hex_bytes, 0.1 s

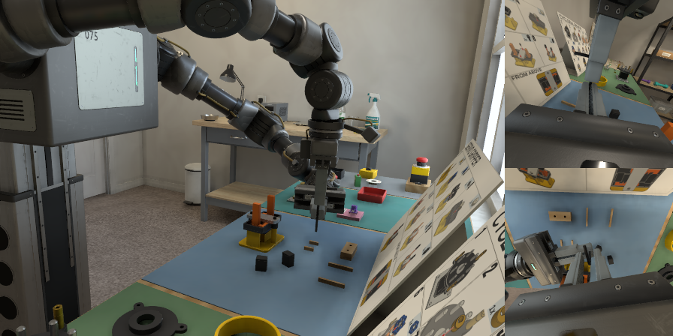R 143 214 694, 0 100 0, -21 0 -98, 20. L 142 249 699, -21 0 -98, -98 0 21, 4. Base. Camera 361, 1 23 97, 100 -4 0

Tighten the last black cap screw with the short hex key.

8007F9814800800800D14800800800800800800FEF800800800
